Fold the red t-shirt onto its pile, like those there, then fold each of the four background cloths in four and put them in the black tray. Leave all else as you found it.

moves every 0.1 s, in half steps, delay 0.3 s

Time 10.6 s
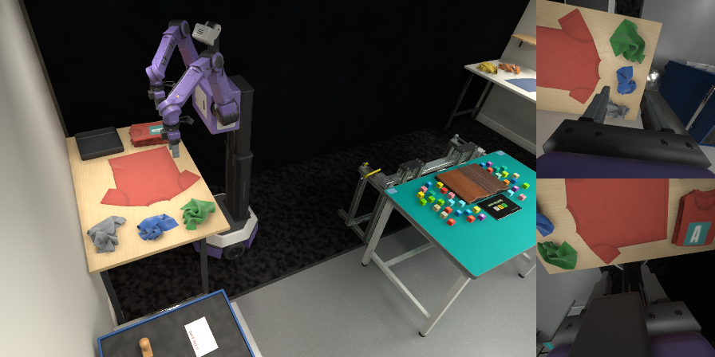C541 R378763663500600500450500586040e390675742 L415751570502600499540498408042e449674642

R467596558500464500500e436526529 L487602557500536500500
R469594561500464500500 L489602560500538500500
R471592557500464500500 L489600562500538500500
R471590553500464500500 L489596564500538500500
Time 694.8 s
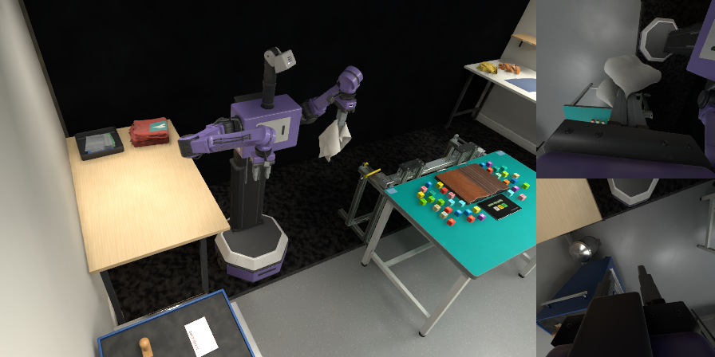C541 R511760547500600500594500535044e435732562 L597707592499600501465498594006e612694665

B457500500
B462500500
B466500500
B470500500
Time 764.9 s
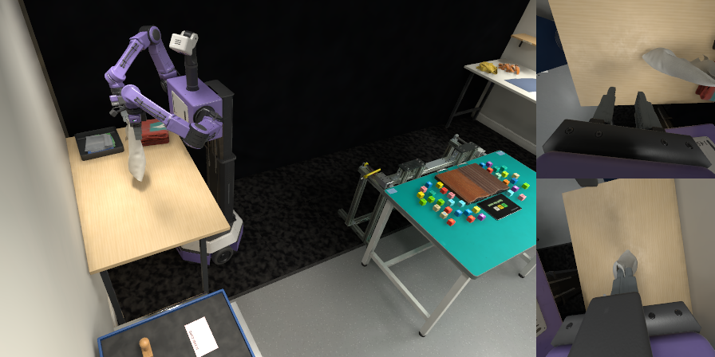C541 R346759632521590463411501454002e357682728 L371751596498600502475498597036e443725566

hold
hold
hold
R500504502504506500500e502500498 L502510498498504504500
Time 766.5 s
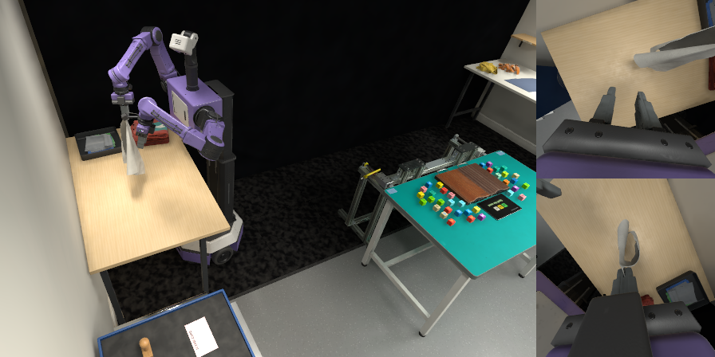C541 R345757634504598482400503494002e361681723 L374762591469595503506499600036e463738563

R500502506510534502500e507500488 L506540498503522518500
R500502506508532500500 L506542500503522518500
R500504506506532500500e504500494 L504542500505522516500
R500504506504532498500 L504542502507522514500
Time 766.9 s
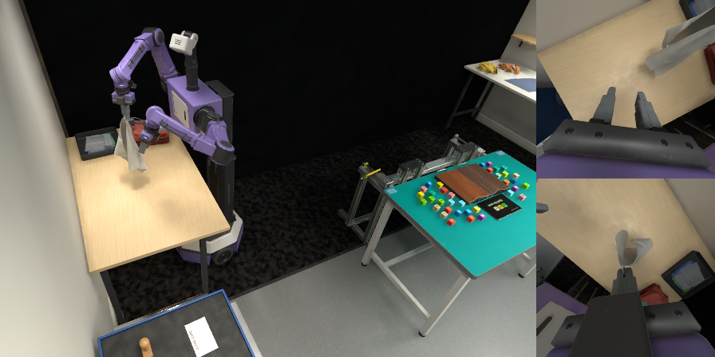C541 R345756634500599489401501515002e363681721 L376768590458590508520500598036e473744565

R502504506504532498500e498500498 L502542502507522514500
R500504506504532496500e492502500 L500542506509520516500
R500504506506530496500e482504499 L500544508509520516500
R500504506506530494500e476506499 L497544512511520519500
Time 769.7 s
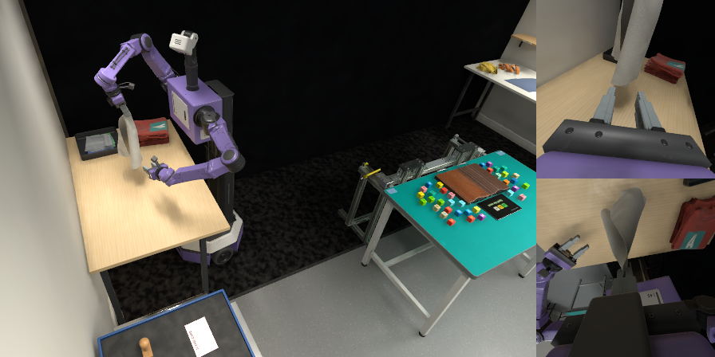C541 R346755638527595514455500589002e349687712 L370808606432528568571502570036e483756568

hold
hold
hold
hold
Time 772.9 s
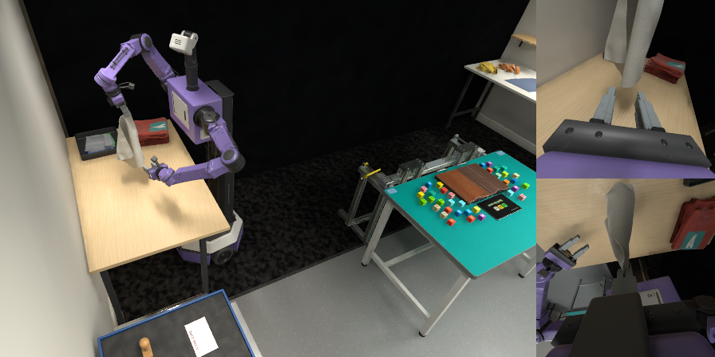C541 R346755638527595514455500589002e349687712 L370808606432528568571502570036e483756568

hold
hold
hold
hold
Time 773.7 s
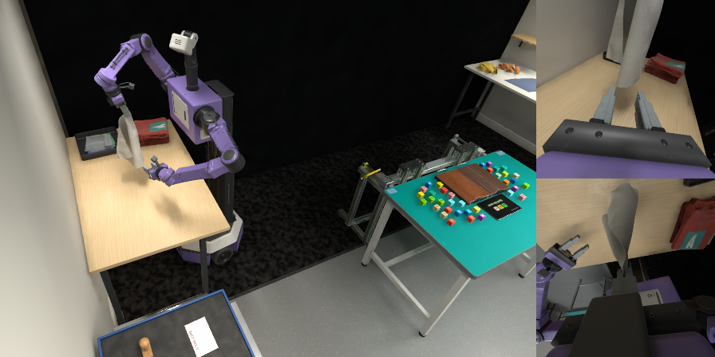C541 R346755638527595514455500589002e349687712 L370808606432528568571502570036e483756568

hold
hold
hold
hold
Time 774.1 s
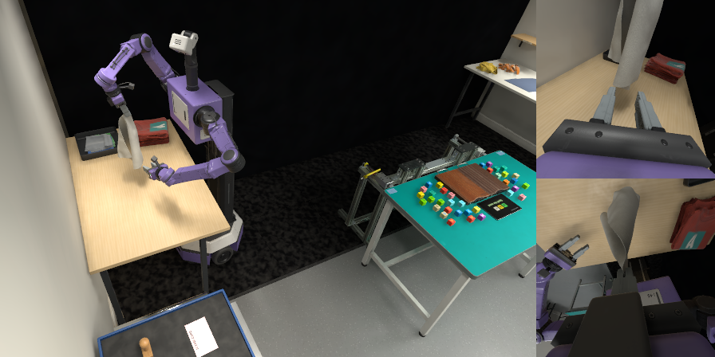C541 R346755638527595514455500589002e349687712 L370808606432528568571502570036e483756568

hold
hold
hold
hold
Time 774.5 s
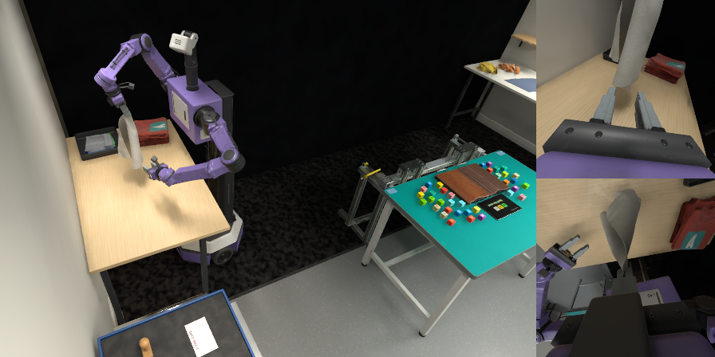C541 R346755638527595514455500589002e349687712 L370808606432528568571502570036e483756568

hold
hold
hold
hold
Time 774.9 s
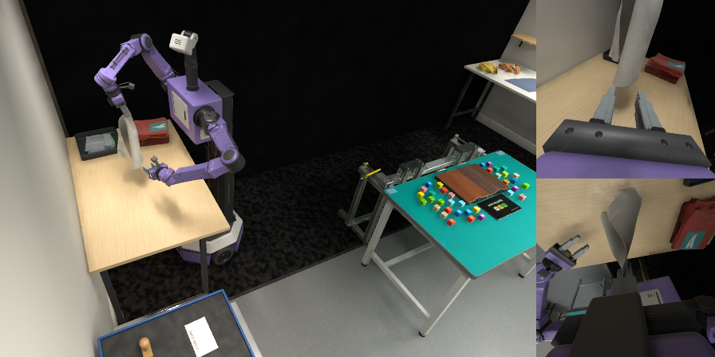C541 R346755638527595514455500589002e349687712 L370808606432528568571502570036e483756568

hold
hold
hold
hold
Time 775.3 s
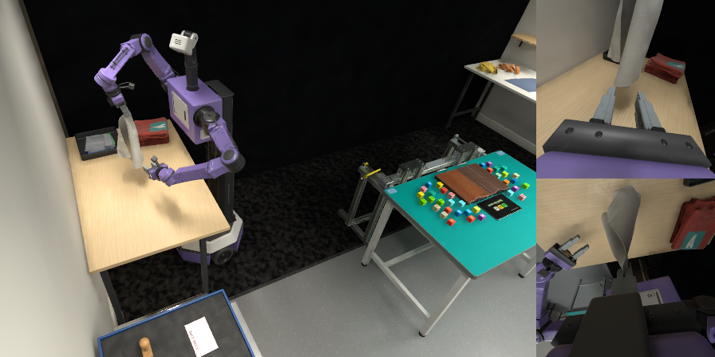C541 R346755638527595514455500589002e349687712 L370808606432528568571502570036e483756568

hold
hold
hold
hold
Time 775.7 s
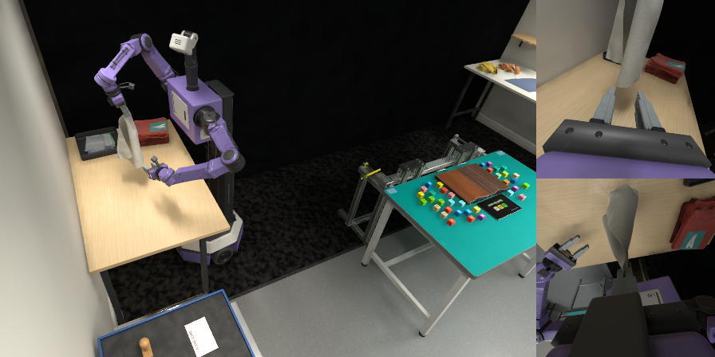C541 R346755638527595514455500589002e349687712 L370808606432528568571502570036e483756568

hold
hold
hold
hold
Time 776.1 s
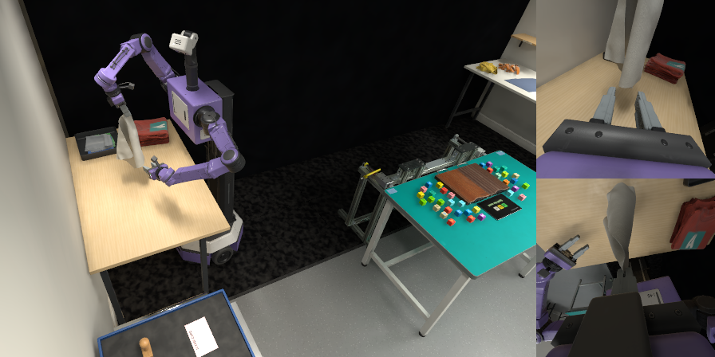C541 R346755638527595514455500589002e349687712 L370808606432528568571502570036e483756568

hold
hold
hold
hold
hold
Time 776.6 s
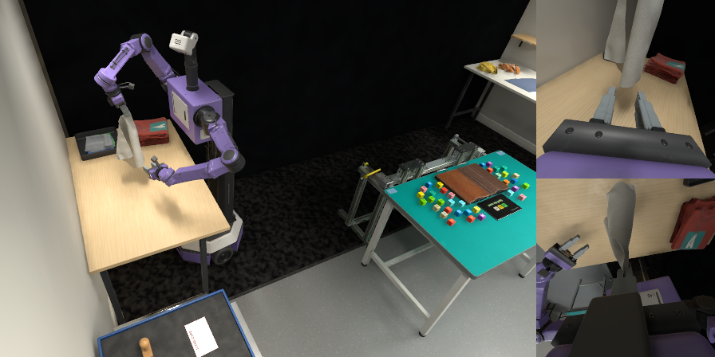C541 R346755638527595514455500589002e349687712 L370808606432528568571502570036e483756568

hold
hold
hold
hold
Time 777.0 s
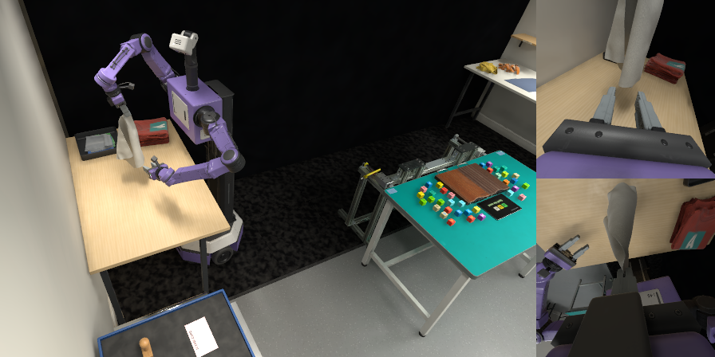C541 R346755638527595514455500589002e349687712 L370808606432528568571502570036e483756568

hold
hold
hold
hold
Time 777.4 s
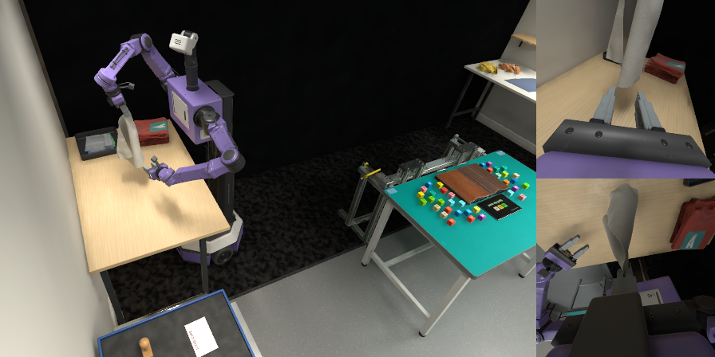C541 R346755638527595514455500589002e349687712 L370808606432528568571502570036e483756568

hold
hold
hold
hold
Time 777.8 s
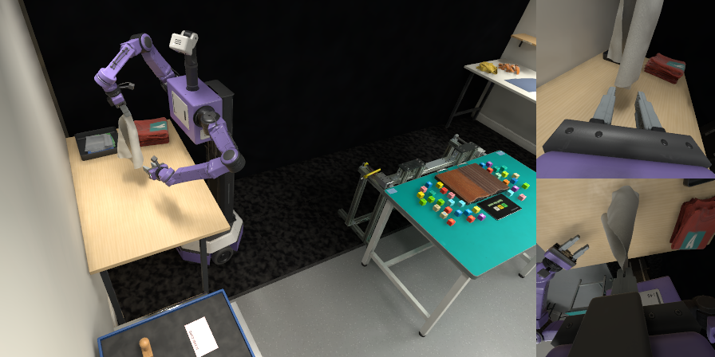C541 R346755638527595514455500589002e349687712 L370808606432528568571502570036e483756568

hold
hold
hold
hold
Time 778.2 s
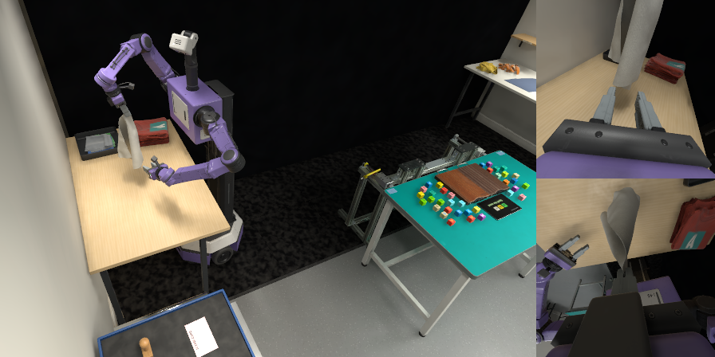C541 R346755638527595514455500589002e349687712 L370808606432528568571502570036e483756568

R498506500500504500500 L498506498500500498492
R494506498500510500500 L494508498498498496500
R490506496498516500500 L492508498496496494500
R488504493498520500500 L488510497494492492500
R486504493498524500500 L486512495495490490500
R484504493498528500500 L484512495495490490500
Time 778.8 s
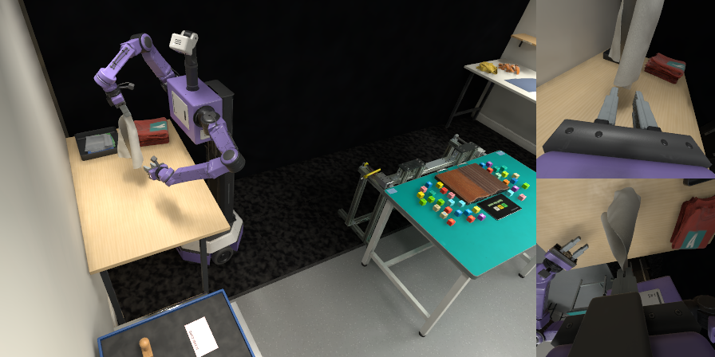C541 R345755638528595513458500591002e349687712 L370809606432530567571502571028e482756568

R484506493498530500500 L484512495495490490500
R482506493498530500500 L482510497495488490500
R482504493498530500500 L482512497494488492500
R482504493498530500500 L484510497494488492500
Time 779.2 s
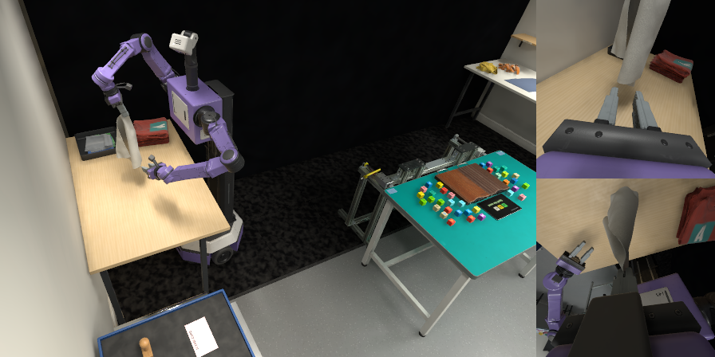C541 R343754636529595507472501596002e349687713 L367809605430536562567500574028e481756568

R482504493498532500500 L484510497496488494500
R484504493498532500500 L484510499496488494500
R484504493500532500500e498500506 L484512499496488494500
R484506493500530500500e498500504 L486510501496488496500
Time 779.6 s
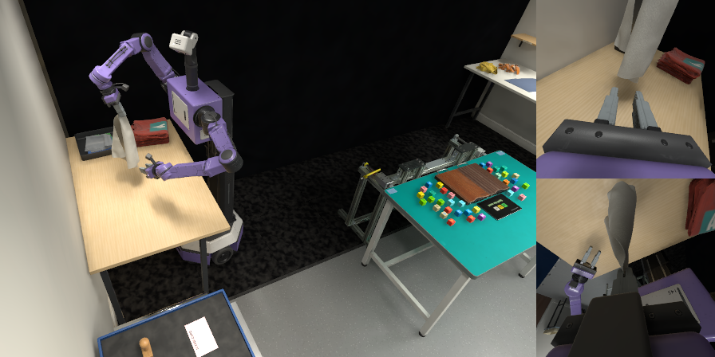C541 R339754635530595501490502599002e350686714 L365810605428542556561499579028e480755567

R482506493500530500500 L486510501496488496500
R482504493500530500500 L486510503496488498500
R484504493500532498500 L484510503496488498500
R484504493500532498500 L486510503496488500500
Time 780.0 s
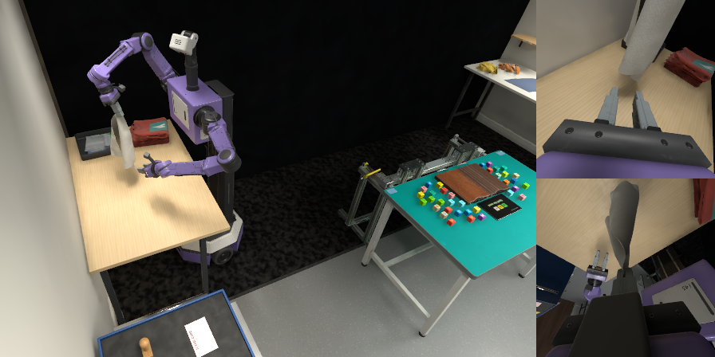C541 R336754633530595495509502600002e350686715 L362811605426545550555499583028e478755566

R484504493502532500500 L486510503498488500500
R484504493502532500500 L486510503498490502500e484492495
R486504493502532500500 L488510503498490502500e482496495
R486504493502532500500 L488510505500490502500e490504498
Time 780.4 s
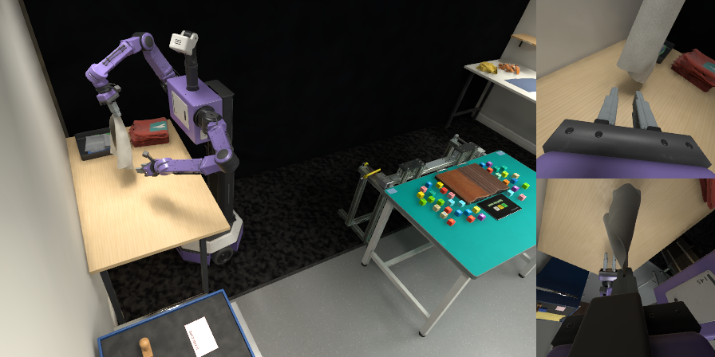C541 R332754632530595489528502596002e351686715 L360812605423547543549500587028e475753565

R486504493504532500500 L490510509500490504500e496518500
R484504493504532500500 L490510509500490504500e502530502
R484504493504532500500 L490510507500490504500e508538504
R484504493502532500500 L488508505500490506500
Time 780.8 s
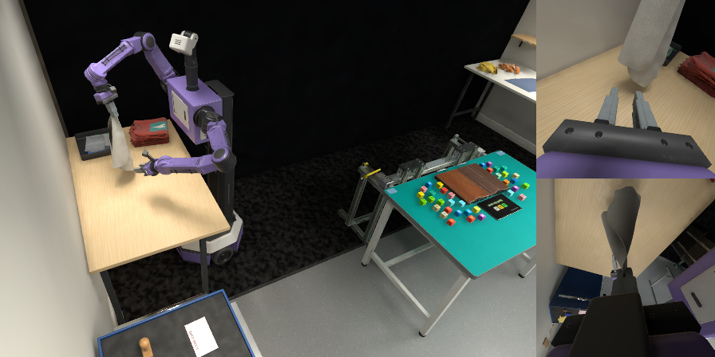C541 R329754631527595485546501589002e353685714 L357813606420546538544502590028e472754564

R486504495502532500500 L488508505500490506500
R486504495502532500500 L488508507500488506500
R486504495502532500500 L488508509500488506500
R484506495500532500500 L485508511500488508500
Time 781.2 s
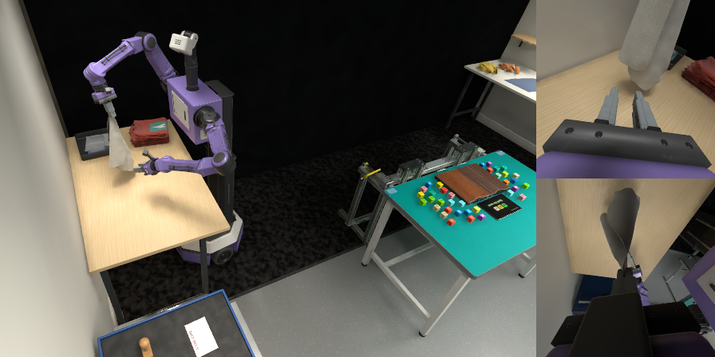C541 R326753630524595483562499578002e355685713 L355813608417544534539503592028e473761565

R484506493500532502500 L485508513500490508500
R484506493500534502500 L485508513502488508500
R484504493500534502500 L485508515502488508500
R486504493500534500500 L485508517502488508500
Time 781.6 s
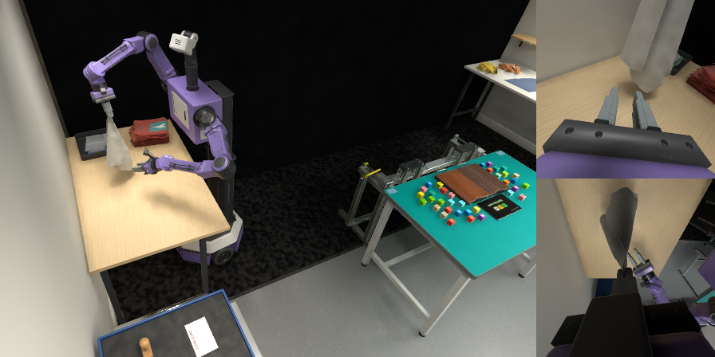C541 R323753629520596479576498565002e358684712 L353814610413541528532504595028e472767566

R486504493498534500500 L485506517502488508500
R486506493498534502500 L485506517502488508500
R484504495498534502500 L487508519503488510500
R486502495498532502500 L489508519503488510500
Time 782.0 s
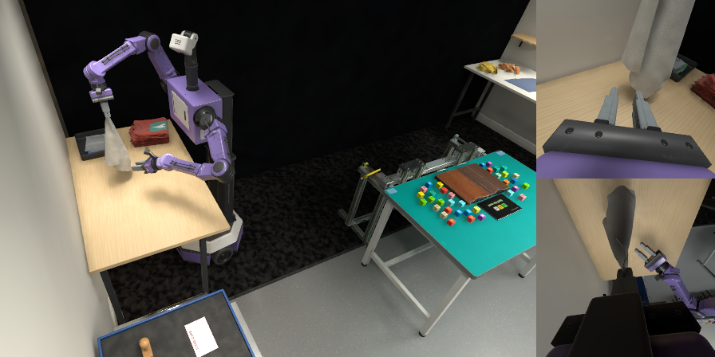C541 R320753628515596475588498548002e361684711 L351815613409536522525505597028e471774567

R488502495498530500500 L489508519503490510500
R490504496498528500500 L491508518504490508500
R490506498498522500500 L491508516504492506500
R494506500498516502500 L494506510504494506500
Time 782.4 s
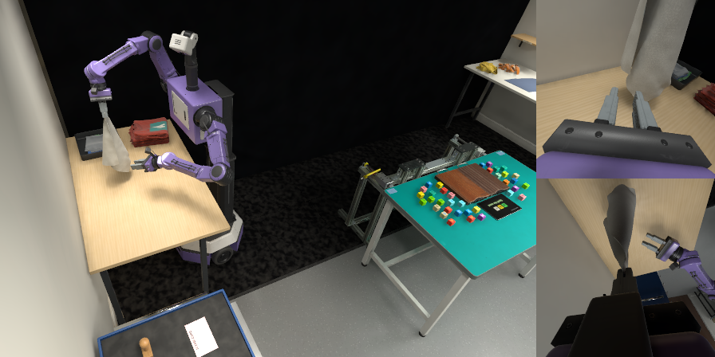C541 R317753627509595472596500529002e364683710 L349815616406531516518504598028e469782570

R496506500498510502500 L496506506502496504500
hold
R500506500500502500500
hold
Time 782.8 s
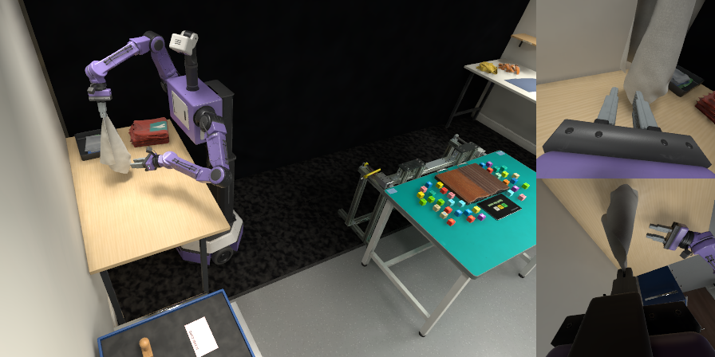C541 R316753627505595470599500517002e367683710 L347815619404527512513502599028e469786572

hold
hold
R500504500
hold
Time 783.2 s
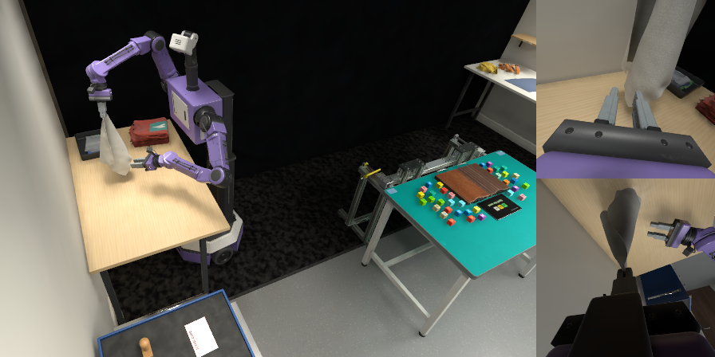C541 R316753627504595469599500515002e367683709 L347815619404526512513502599028e468787572

hold
hold
hold
hold
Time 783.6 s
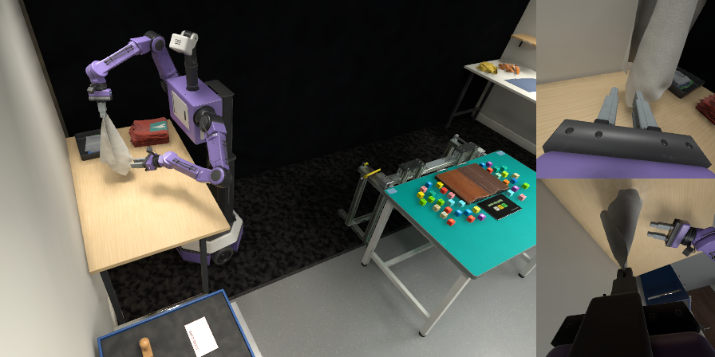C541 R316752627504595469599500515002e367683709 L347815619404526512513502599028e468787572

hold
hold
hold
hold
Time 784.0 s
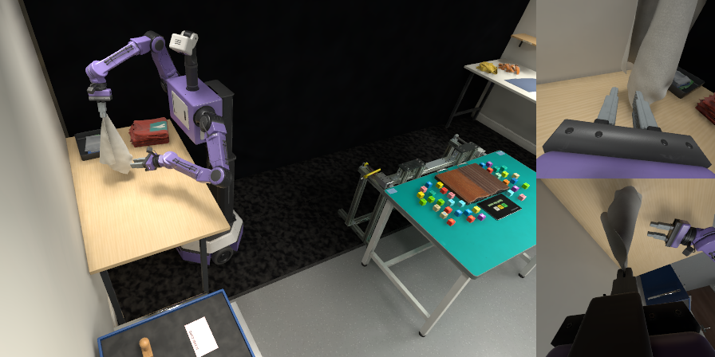C541 R316753627504595469599500515002e367683709 L347815619404526512513502599028e468787572

hold
hold
hold
hold
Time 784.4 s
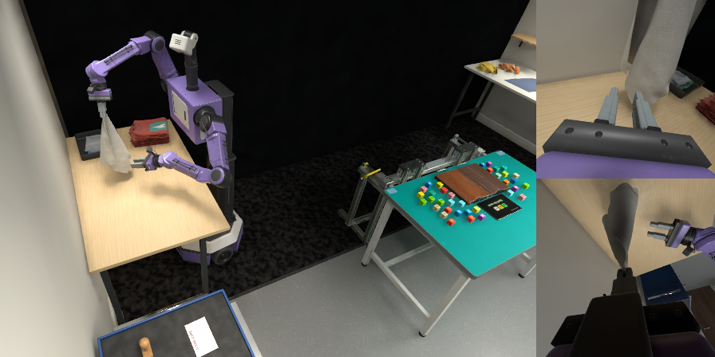C541 R316753627504595469599500515002e367683709 L347815619404526512513502599028e468786572

hold
hold
hold
hold
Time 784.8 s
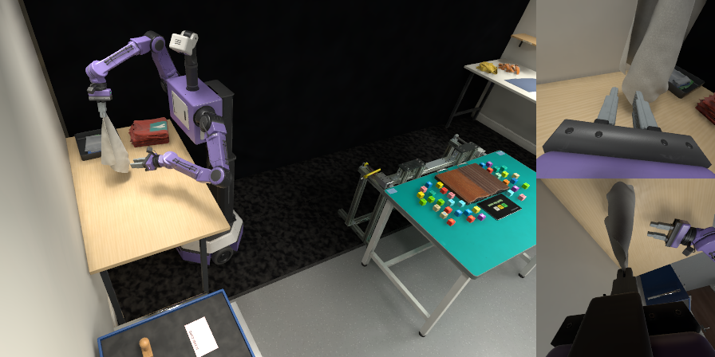C541 R316752627504595469599500515002e367683709 L347815619404526512513502599028e468786572

hold
hold
hold
hold
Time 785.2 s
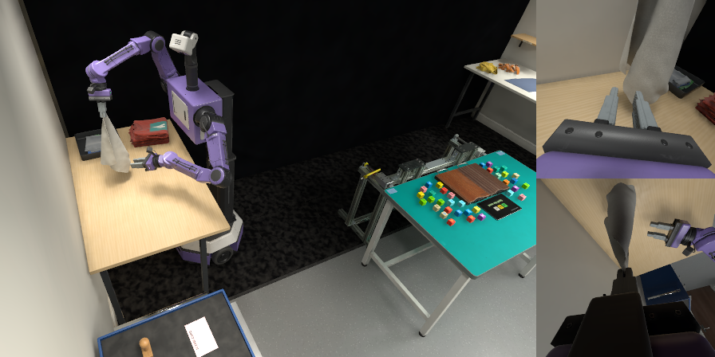C541 R316752627504595469599500515002e367683709 L347815619404526512513502599028e468786572

hold
hold
hold
hold
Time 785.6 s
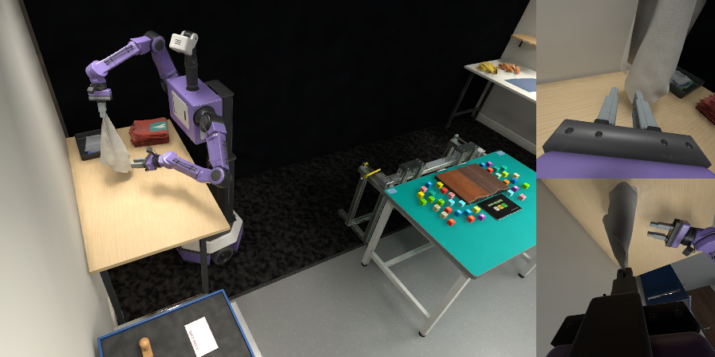C541 R316752627504595469599500515002e367683709 L347815619404526512513502599028e468786572

hold
hold
hold
hold
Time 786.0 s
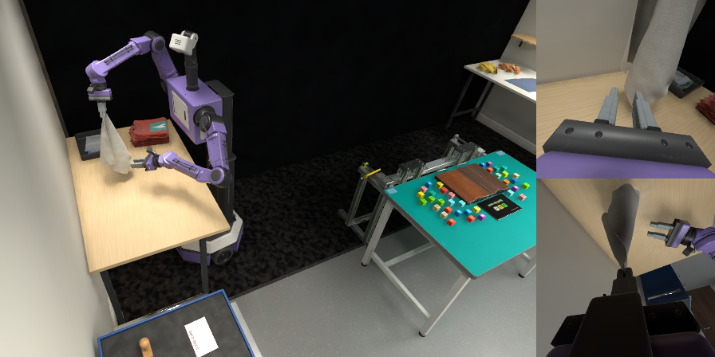C541 R316752627504595469599500515002e367683709 L347815619404526512513502599028e468786572

hold
hold
hold
L494506502500500500503
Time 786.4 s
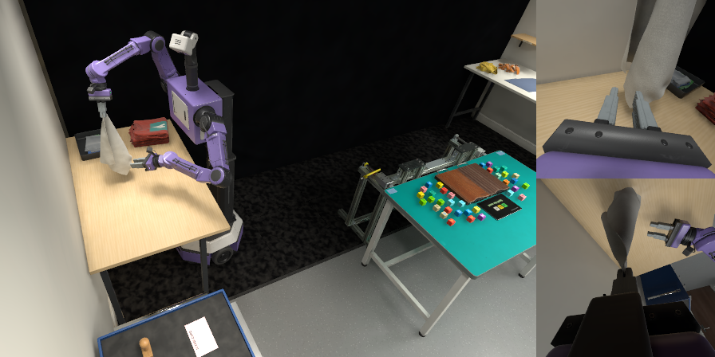C541 R316752627504595469599500515002e367683709 L347815619404526512513502599028e468786572

L484506501
L472506501500498500495
L464506500
L458506502500496502500
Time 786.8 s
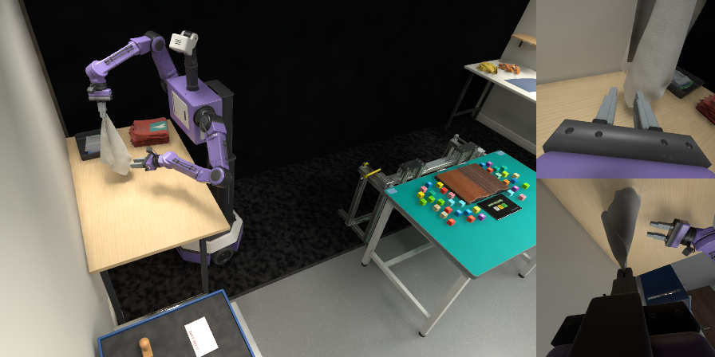C541 R316752627504595469599500515002e367683709 L346815619404526512513502599031e467787572

L454508500
L450506502500496502500
L448506501
L448506501
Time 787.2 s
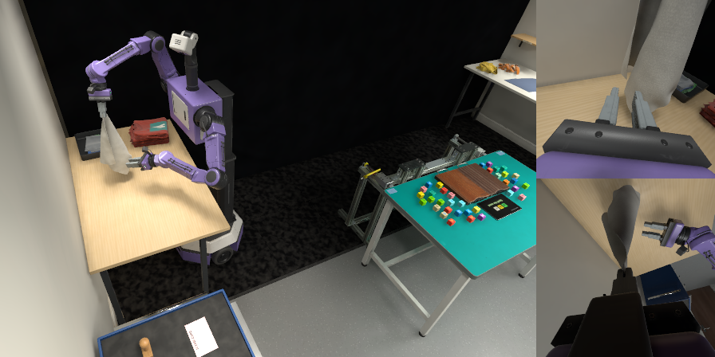C541 R316753627504595469599500515002e367683709 L339816619404525510511502599026e461791573

L448508501500498500500
L448512503500498502500
L448514503
L454518504500500502500
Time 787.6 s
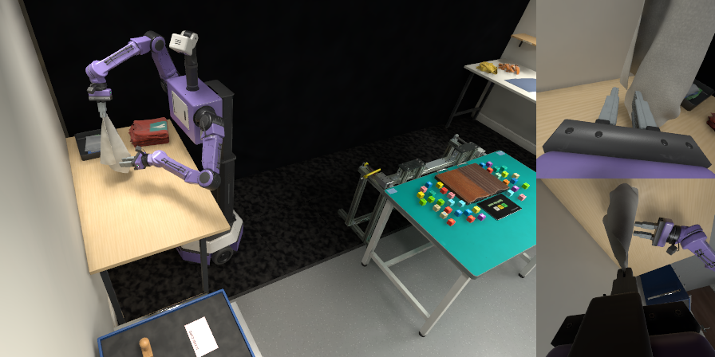C541 R316752627504595469599500515002e367683709 L330816620404525509510502600026e452794574

L458518502
L466516500500500502500
L476512501
L486510499
